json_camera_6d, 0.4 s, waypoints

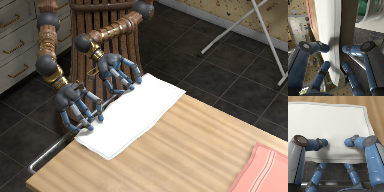R -204 108 1852, 59 80 11, -81 58 11, 65, tips 0 -42 178, 43 0 179, 0 43 179, -43 0 179. L -50 -39 2028, 74 67 -12, -66 75 11, 52, tips 0 35 179, 36 0 178, 0 -36 179, -36 0 179. Camera 2167, 2 -75 -66
{"right": {"position": [-0.204, 0.108, 1.852], "rotation": [-0.024, 0.156, -0.988, -0.806, 0.581, 0.111], "gripper": 0.065, "thumb": [0.000, -0.042, 0.178], "index": [0.043, 0.000, 0.179], "middle": [0.000, 0.043, 0.179], "ring": [-0.043, 0.000, 0.179]}, "left": {"position": [-0.050, -0.039, 2.028], "rotation": [-0.160, 0.003, -0.987, -0.656, 0.747, 0.109], "gripper": 0.052, "thumb": [0.000, 0.035, 0.179], "index": [0.036, 0.000, 0.178], "middle": [0.000, -0.036, 0.179], "ring": [-0.036, 0.000, 0.179]}}

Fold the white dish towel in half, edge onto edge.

{"right": {"position": [-0.208, 0.106, 1.855], "rotation": [-0.101, 0.067, -0.993, -0.730, 0.673, 0.119], "gripper": 0.066, "thumb": [0.000, -0.043, 0.179], "index": [0.043, 0.000, 0.179], "middle": [0.000, 0.043, 0.179], "ring": [-0.043, 0.000, 0.179]}, "left": {"position": [-0.050, -0.040, 2.028], "rotation": [-0.160, 0.003, -0.987, -0.656, 0.747, 0.108], "gripper": 0.051, "thumb": [0.000, 0.036, 0.179], "index": [0.036, 0.000, 0.178], "middle": [0.000, -0.035, 0.179], "ring": [-0.036, 0.000, 0.178]}}
